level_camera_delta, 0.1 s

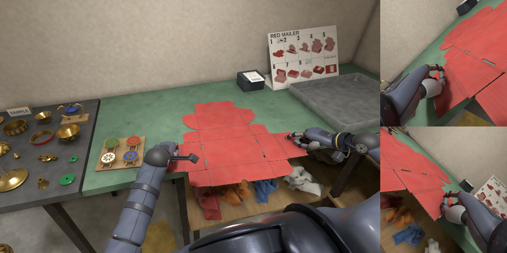R 412 619 619, -22 93 30, -53 -37 76, 0, tips 33 78 94, 28 111 121, 5 40 64, -10 38 58, -22 37 55. L -94 608 556, 1 98 22, -2 22 -98, 0, tips 33 -78 95, 30 -109 121, 5 -41 64, -10 -38 59, -22 -37 54. Base. Camera 1444, -3 62 78, 100 4 0

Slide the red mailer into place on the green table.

R501507501497501498500t500499500i498488503m500500500r500500500l500500500 L504506475496499500500t500501501i500509503m500500500r500500500l500500500 B500500500
